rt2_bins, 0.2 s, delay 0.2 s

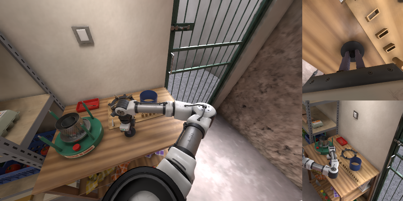R 614 68 27, 1 0 -100, 96 -28 1, 16. Base. Camera 252 -13 615, 72 -12 -68, -16 -99 0

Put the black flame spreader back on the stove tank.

0 128 128 135 128 128 128 255 128 128 128
